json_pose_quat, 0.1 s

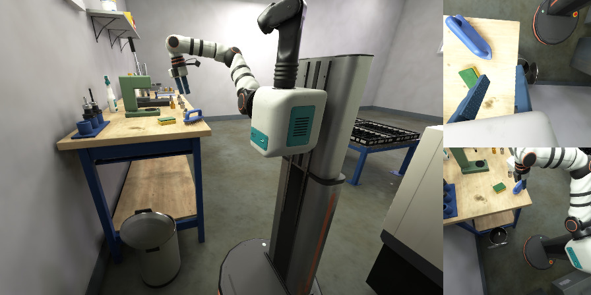R 287 -460 1105, -22 2 -97, -35 93 10, 60. Camera 395 497 1202, -27 -88 -39, -96 29 0
{"arm": {"position": [0.287, -0.460, 1.105], "rotation": [0.108, 0.180, -0.977, -0.029], "gripper": 0.060}}

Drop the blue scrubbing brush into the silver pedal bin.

{"arm": {"position": [0.287, -0.502, 1.081], "rotation": [0.152, 0.243, -0.957, -0.034]}}
